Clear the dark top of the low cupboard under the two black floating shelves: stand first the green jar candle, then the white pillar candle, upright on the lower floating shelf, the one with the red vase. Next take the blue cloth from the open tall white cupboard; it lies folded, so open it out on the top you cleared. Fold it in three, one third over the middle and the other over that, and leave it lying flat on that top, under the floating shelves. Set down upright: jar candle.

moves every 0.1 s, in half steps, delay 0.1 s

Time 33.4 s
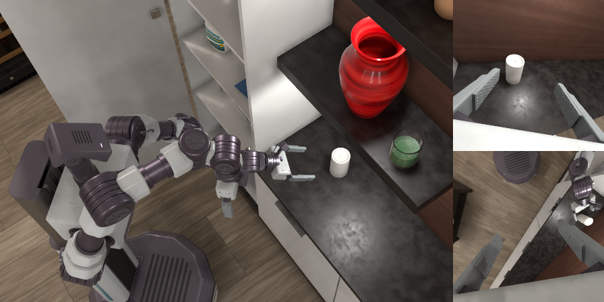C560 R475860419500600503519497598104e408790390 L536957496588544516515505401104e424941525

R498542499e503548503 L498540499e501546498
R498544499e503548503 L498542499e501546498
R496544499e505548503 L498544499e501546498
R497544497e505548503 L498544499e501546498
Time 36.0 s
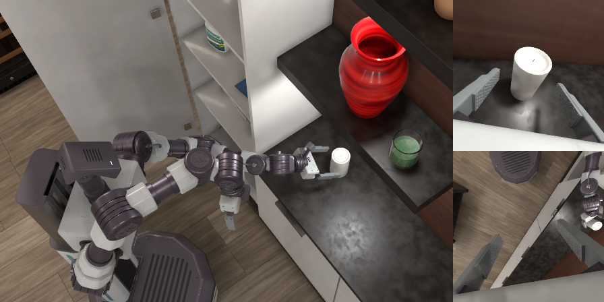C560 R475880419500600503519497598104e407813390 L564987513586545524525504403104e441961513

L546524513
L527512508
L511502503
hold
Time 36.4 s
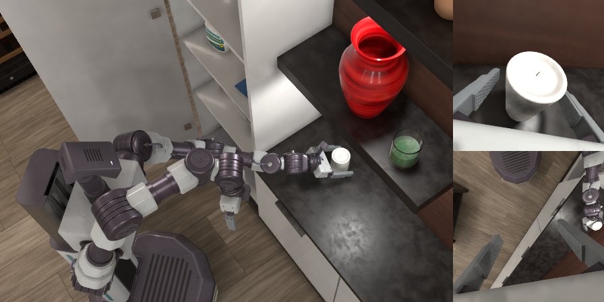C560 R475880419500600503519497598104e407813390 L573992516586545524524504403104e447958509

hold
L498498499502500500460
L498498499502500500460
L498498499500500500460
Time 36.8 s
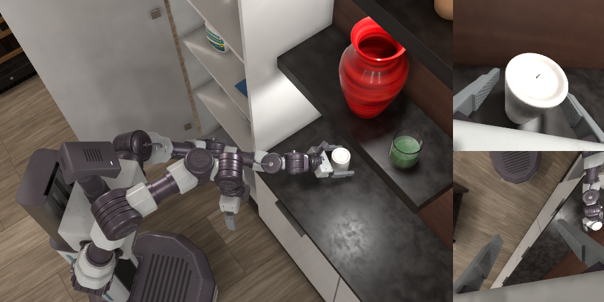C560 R475880419500600503519497598104e407813390 L573992516586544524524505403099e447958509

L498496499500500500461
hold
hold
hold
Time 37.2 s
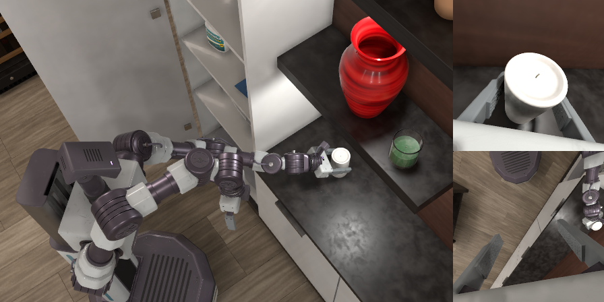C560 R475880419500600503519497598104e407813390 L573992516586544524524505403068e447958509

hold
hold
hold
L498498499500500500493
L498498499500500500504
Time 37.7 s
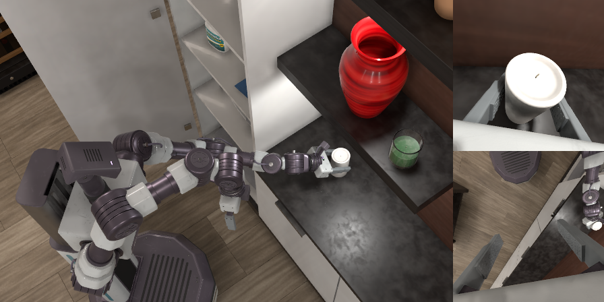C560 R475880419500600503519497598104e407813390 L573992516586544524524505403065e447958509

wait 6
L500498500
hold
hold
hold
L500476500500500500490
L496454499
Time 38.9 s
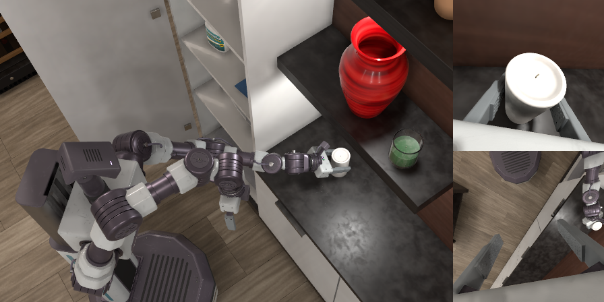C560 R475880419500600503519497598104e407813390 L573992516586545524524505403065e447958509

L482432494e490500527
L459430485
L439440476501504498500
L425452469
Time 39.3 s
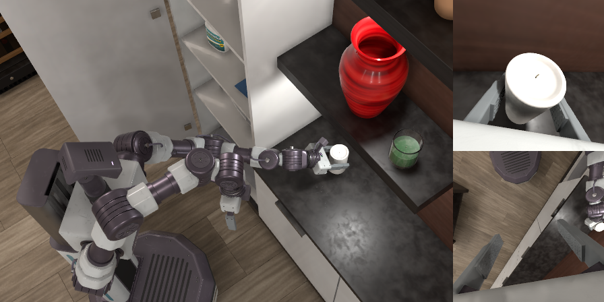C560 R475880419499600503519497598104e407814390 L568981514586545524524505403064e442960516

L416464467500506498500
L413468465
L410470466500506498500
L409470464
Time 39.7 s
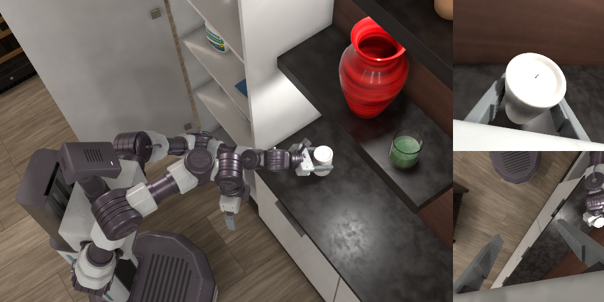C560 R475880419499600503519497598104e407814390 L554975509587545521521504402064e433963521

L410470466502504500500e461490544
L413470465502506500500
L432476473
L452484481
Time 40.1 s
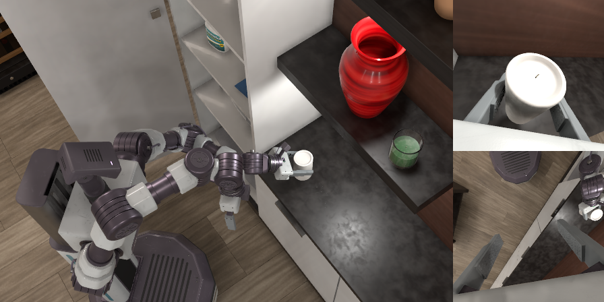C560 R475880419500600503519497598104e407813390 L534969502588544517517505402064e424960532

L477490491500500500500
L490494494
hold
hold
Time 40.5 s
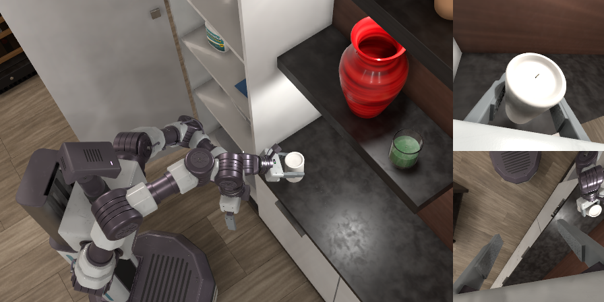C560 R475881419500600503519497598104e407814390 L530968500588545517516505401064e424959534

hold
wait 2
L497494497
hold
hold
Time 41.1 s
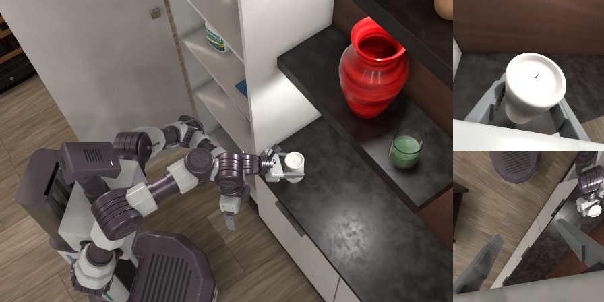C560 R475880419500600503519497598104e407813390 L530968500588544517516505401064e425959534

hold
R496498499 L496494499
R496492499e505496503 L496488499e498494500
R496484499e505488503 L495482497e498486500
R497476497e505480503 L497472497e498478499
R497470497e505472503 L497466497e500472498
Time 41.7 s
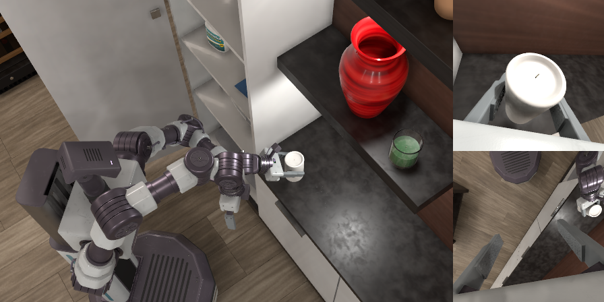C560 R475878419500600503519497598104e407811390 L530966501588545517516505401064e425956534

R497462497e505466503 L497460497e500466498
R496454499e505460505 L497452497e500460498
R496448499e503458505 L495446497e500456498
R496442499e502456508 L495438497e501454498
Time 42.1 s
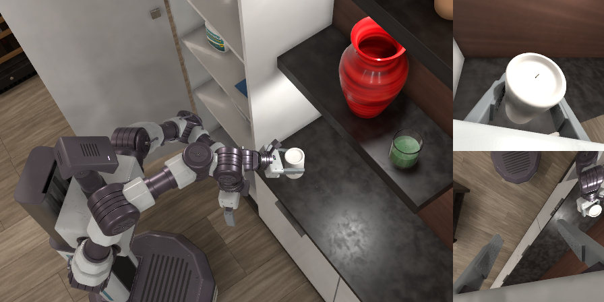C560 R475872419500600503519497598104e407805390 L530959501588545517516505401064e425950534

R495446497e503458505 L495442497e501456498
R497452497e505458505 L497448497e500458498
R498454499e505458503 L497452497e500458498
R498454499e505458505 L497452497e500458498
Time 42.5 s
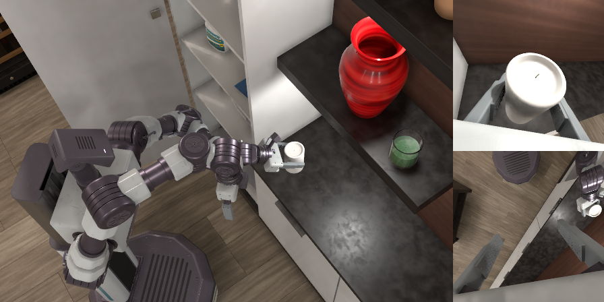C560 R475861419500600503519497598104e407796391 L530948501588545517516505401064e425941534

R496456499e505458503 L497454497e498458499
R495456497e505458503 L497452497e498458499
R495454497e505458503 L496450499e500458498
R497454497e505458503 L495450497e500458498
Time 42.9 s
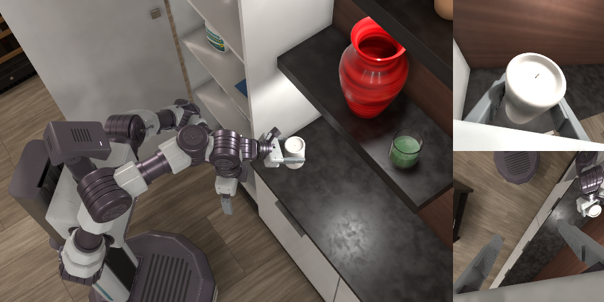C560 R475852419500600503519497598104e407787391 L530940500588545517516505401064e425931534

R496456499e507458502 L495452497e497458497
R495454497e507458502 L497452497e499458496
R496454499e505458503 L497452497e499458496
R497452497e503458505 L497448497e500458498
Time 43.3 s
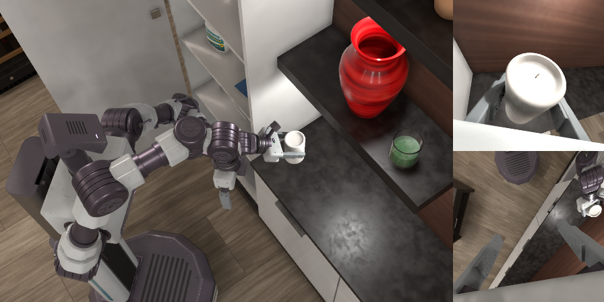C560 R475843419500600503519497598104e407778391 L530930501588545517516505401064e425922534

R497454497e505460505 L495450497e500458498
R495454497e505460505 L495450497e500458498
R496456499e507460502 L495454497e499460496
R496456499e507460502 L497454497e499460496
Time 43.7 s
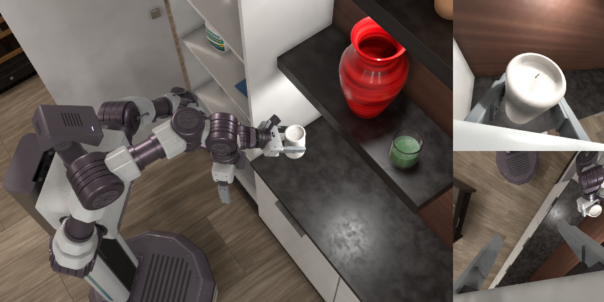C560 R475833419499600503519497598104e407767391 L530920501588545517516505401064e425911534

R497458497e507460502 L497454497e497460497
R497454497e505458503 L495452495e500458498
R495454497e505458503 L495452497e500458498
R495454497e505458505 L495450497e499458496
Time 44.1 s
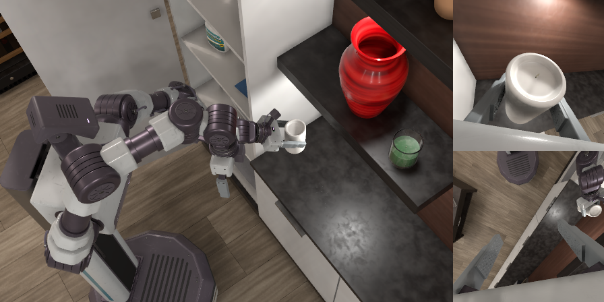C560 R475824419500600503519497598104e407758391 L530912501588545517516505401064e425902534

R496454499e505458505 L497450497e499458496
R495452497e505458505 L495450495e499458496
R495454497e505458505 L495452497e500458498
R495456497e507460502 L495452497e500458498
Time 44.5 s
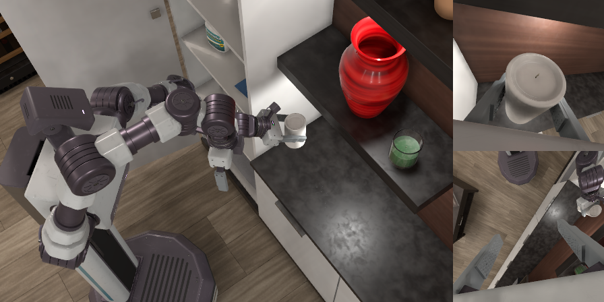C560 R475815419500600503519497598104e406749391 L530902501588545517516505401064e425893534

R495458497e507460502 L497454497e499460496
R496456499e507460504 L497452495e499460496
R498454499e505458505 L495452495e499460496
R497454497e505458505 L495450495e500458498
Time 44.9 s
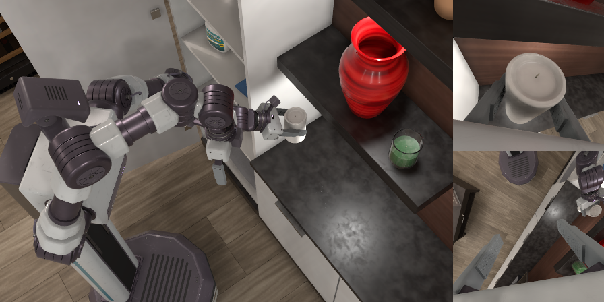C560 R475806419500600503519497598104e407740391 L530894501588545517516505401064e425884534

R495454497e505458503 L495450497e500458498
R495454497e507458502 L495450497e500458498
R495456497e507458502 L495454497e497460497
R495462497e508460500 L495460495e497460495
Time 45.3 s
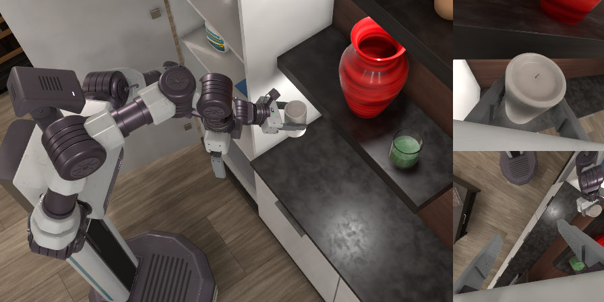C560 R475797419500600503519497598104e407731391 L530885501588545517516505401064e425875534

R495470497e510464500 L497468495e497466495
R495478497 L497476495
R497486497e507490502 L495482497e498488499
hold
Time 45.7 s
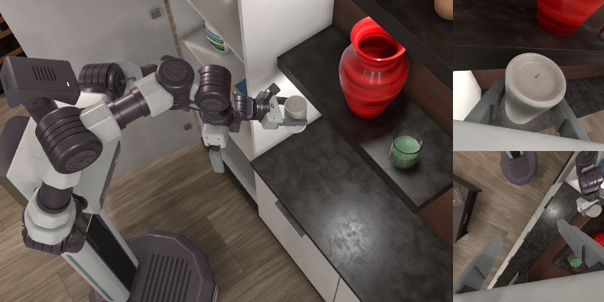C560 R475792419499600503519497598104e407725390 L530880500588545517516505401064e425870534

hold
hold
hold
L493474498500498498500
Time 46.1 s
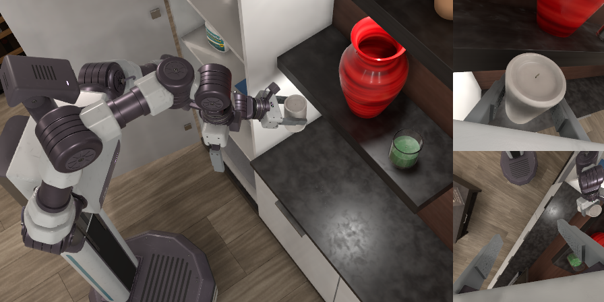C560 R475792419500600503519497598104e407725390 L530879501588545517516505401064e424870534

L492450502500496498500
L491426504500494500500
L489416507500494500500
L488410511502492500500e556406544
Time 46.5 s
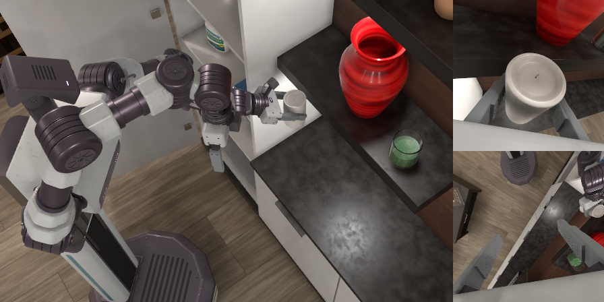C560 R475792419500600503519497598104e407725390 L529871501588544518518504402064e430863538

L486412510500492500500
L492418516500492500500e532460507
L500432518500492500500
L515448536501490498500
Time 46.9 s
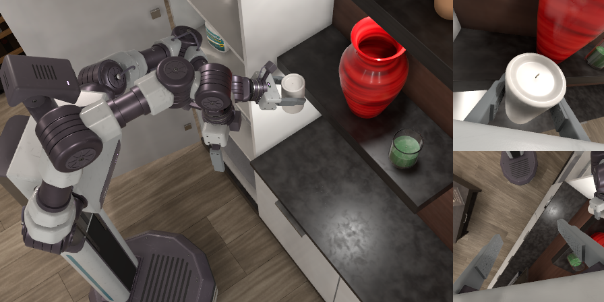C560 R475792419500600503519497598104e407725390 L528854506586545523524504403064e440848544

L528466547500490498500
L536482557500490498500
L542492562500488500500
L534498554502490500500
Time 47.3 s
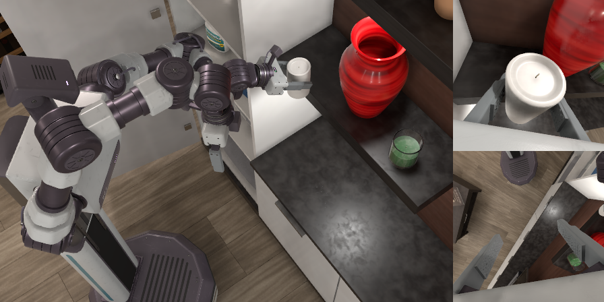C560 R475792419500600503519497598104e407725390 L534848515585544528530504405064e442856536

L522500538502492500500
L507498519
hold
hold
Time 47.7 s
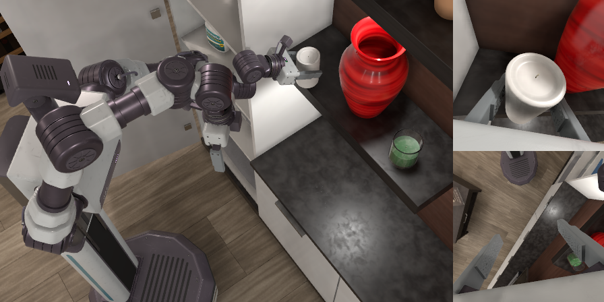C560 R476792419500600503519497598104e407724390 L539849522584544532534505406064e442861530

hold
hold
hold
L497494495
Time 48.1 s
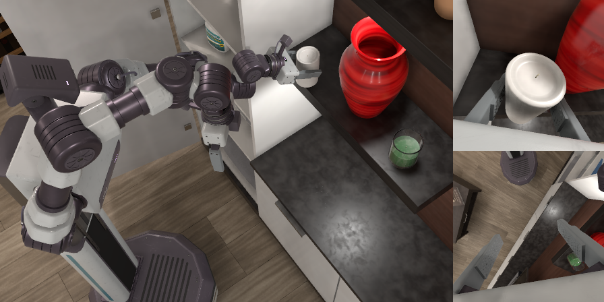C560 R475792419500600503519497598104e407725390 L539849523584544533534505406064e442861530

hold
L494494493
hold
hold
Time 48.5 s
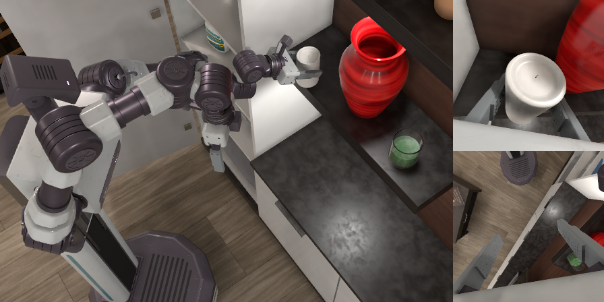C560 R475792419500600503519497598104e407724390 L539849522584544533534505406064e442860531

L495494497
hold
L500494500
L506496509
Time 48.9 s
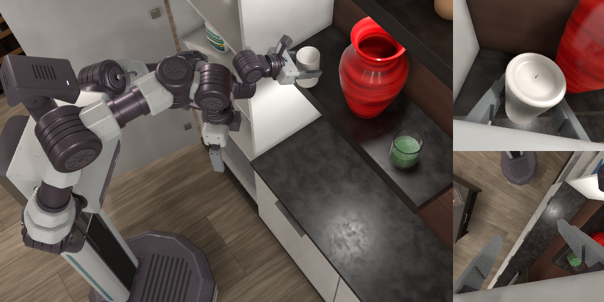C560 R475792419500600503519497598104e407725390 L539849522584544533534505406064e442861530

L513500519500498500500
L519504528500496500500
L523504536500494498500
L524506538
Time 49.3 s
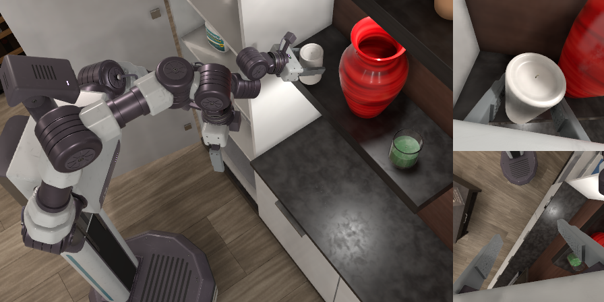C560 R475792419500600503519497598104e407725390 L543849527583545533535505406064e444869516

L523506536500496500500
L523504536502496500500
L520500530502496500500
L514500523
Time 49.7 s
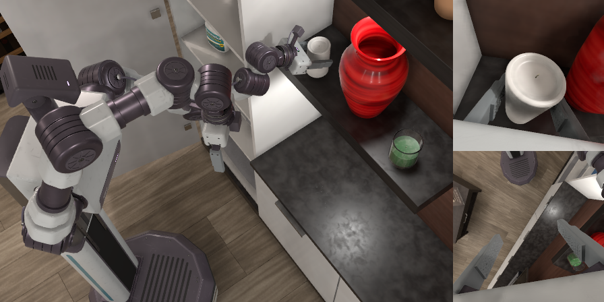C560 R475792419500600503519497598104e407724390 L549852535582545536538505408064e447872503

L507498513500498498500
hold
hold
hold
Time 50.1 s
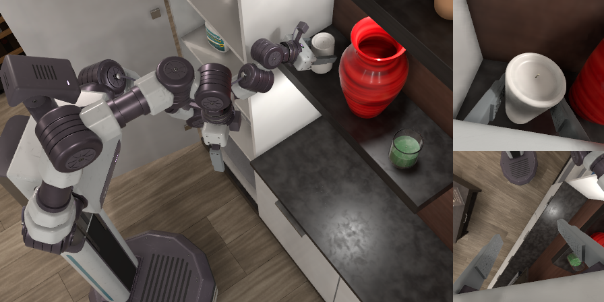C560 R475792419500600503519497598104e407724390 L551853538582544536539504408064e448872500

hold
hold
L496494499
hold
hold
L495494497
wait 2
L495496497
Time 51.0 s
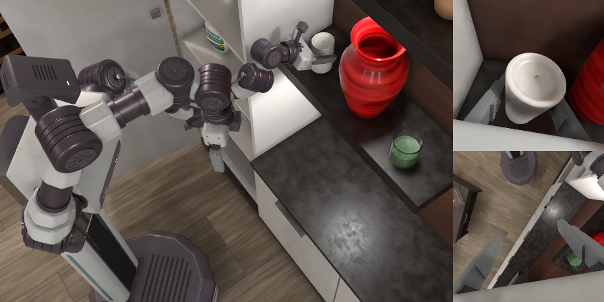C560 R475792419500600503519497598104e407724390 L551852538582544536539504408064e448872501

L495500497
L495502497
L495504497502500500500
L495504497
L496504499
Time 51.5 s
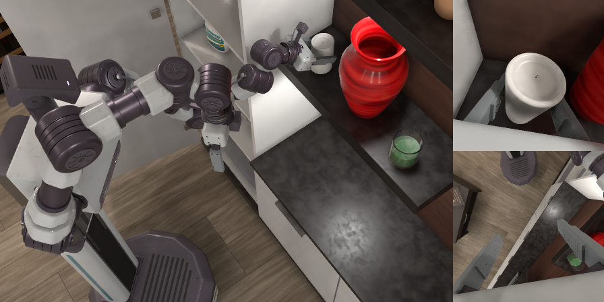C560 R475792419500600503519497598104e407724390 L551853538582544537539504408064e447873500

L496504499
L496504499
L495504497
L495504497
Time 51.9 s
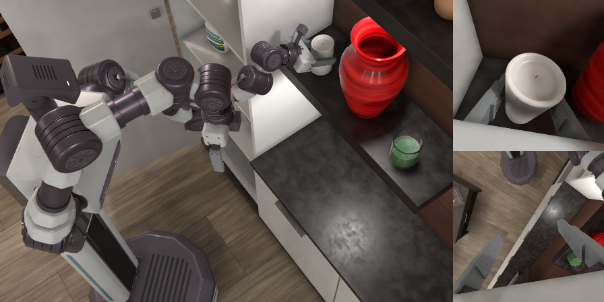C560 R475792419500600503519497598104e407724390 L551855538582544537539505408064e446874498

L495506497
L495496497
hold
hold
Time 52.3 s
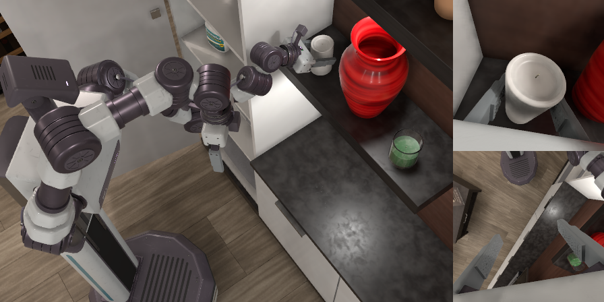C560 R475792419500600503519497598104e407725390 L550855538582544537539505408064e446874498

hold
hold
hold
L497496497500500500532
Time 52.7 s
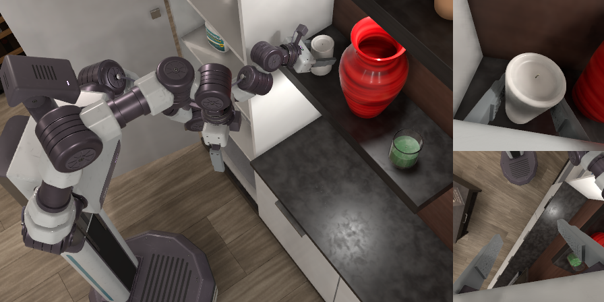C560 R475792419500600503519497598104e407725390 L551856538582544537539505408064e446874498

L497498497
hold
hold
hold
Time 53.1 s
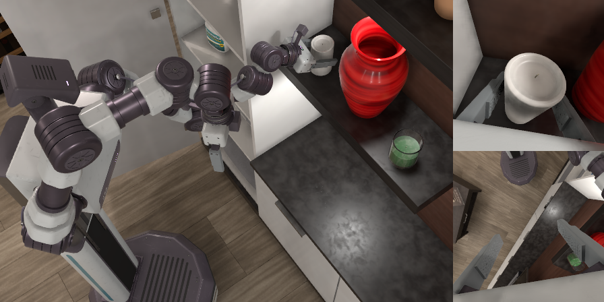C560 R475792419500600503519497598104e407724390 L551856538582544537539505408078e446874498

hold
hold
hold
L488496495
L472494488502498500500
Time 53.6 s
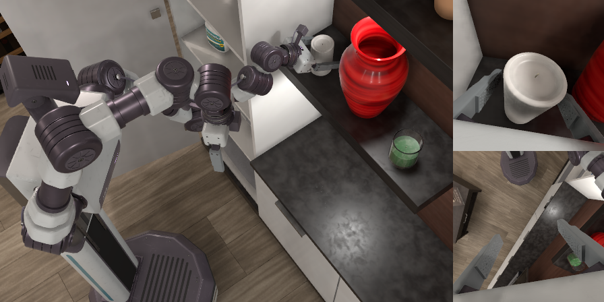C560 R475792419500600503519497598104e407725390 L551856538582544537539505408096e446874498

L456490480
L442488475
L437488468
L435490462
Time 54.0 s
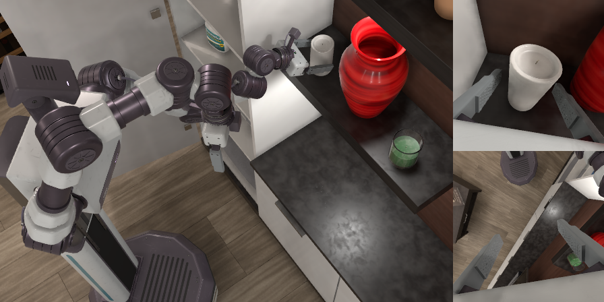C560 R475792419500600503519497598104e407725390 L544855535582544538540505408096e442874508

L435498462500502500500e470396672
L435504462500504500500
L439508453500506498500
L442508446501508498500
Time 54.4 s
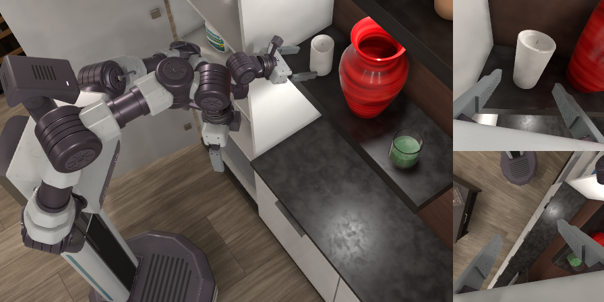C560 R475792419500600503519497598104e407725390 L531855528582543537539506408096e436855541

L448510449501510498500
L459508457
L472504468
L484502483
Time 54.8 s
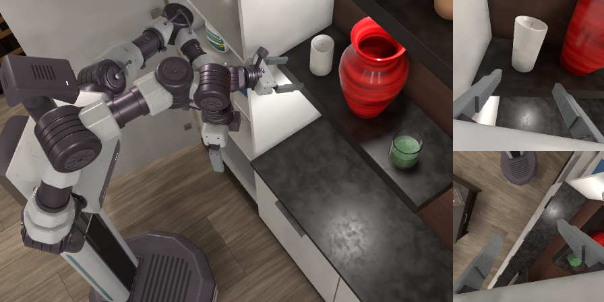C560 R475792419500600503519497598104e407725390 L522857520585541534535506406096e432833556

hold
hold
L494498493500502500500
hold
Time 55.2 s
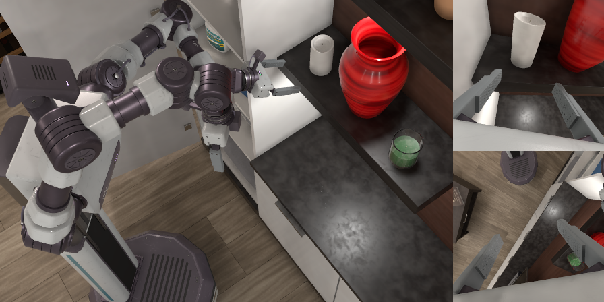C560 R475792419500600503519497598104e407725390 L521857519585541533534506406096e432833556

hold
hold
hold
L497500497
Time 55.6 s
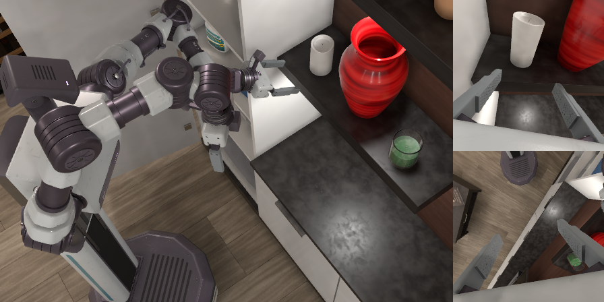C560 R475792419500600503519497598104e407725390 L521857519585541533533506406096e432833556

L497502497
hold
hold
hold
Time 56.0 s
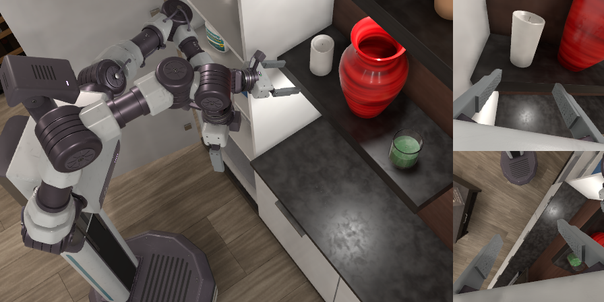C560 R475792419500600503519497598104e407725390 L521858519585541533533506406096e432834556

Le506492499
L495498495e512482499
Le516476500
Le520478497
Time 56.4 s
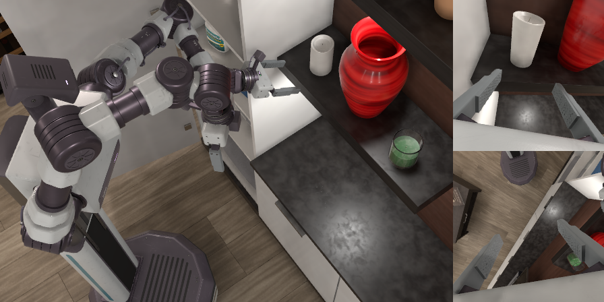C560 R475792419500600503519497598104e407724390 L521858519585541533533506406096e434830556

Le520478497
Le519478495
Le521480495
Le521480493
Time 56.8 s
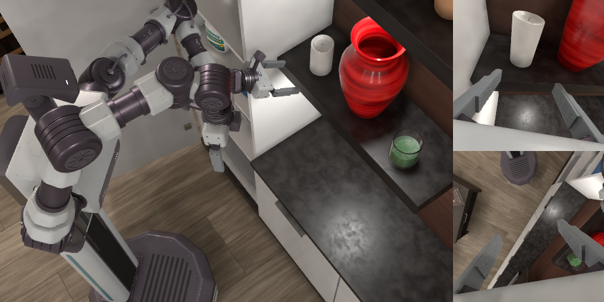C560 R475792419500600503519497598104e407724390 L521858519585541533533505406096e437825556

Le521480493
Le523478492
Le524478490
Le524478490
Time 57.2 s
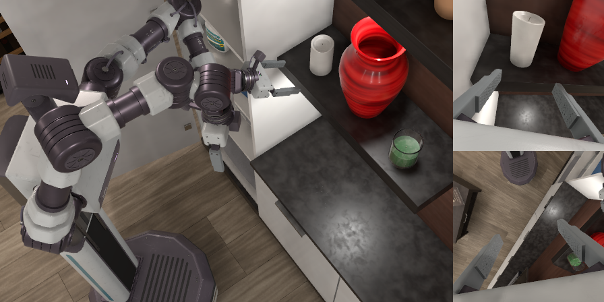C560 R475792419500600503519497598104e407724390 L521858519585541533533505406096e440821555

Le526476488
L494500493500500500474e525478486
L491512482500506500500
L488530466500510500500
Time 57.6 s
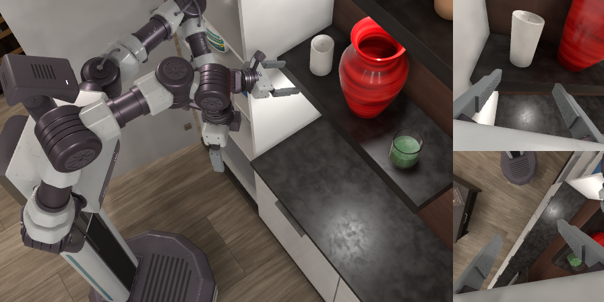C560 R475792419500600503519497598104e407724390 L521858518586541531532505405091e445815553

L486548450500516500500
L485556438498520500500e523496484
L483556440499520502500e530484480
L486544450499516502500e550480461
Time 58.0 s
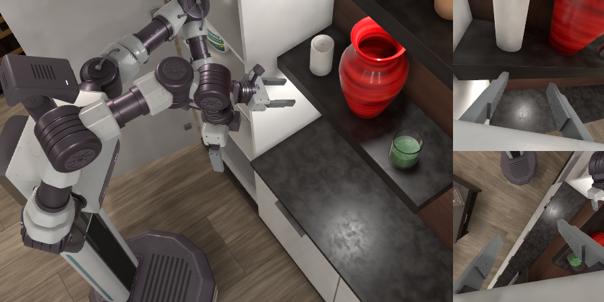C560 R475792419499600503519497598104e407725390 L520869508588542520520505402070e448814550

L486536460499514502500e559498447
Re507500502 L484542459500514502500e549530449
L483552448500518502500e521552468
L482556445500518502500e501558487
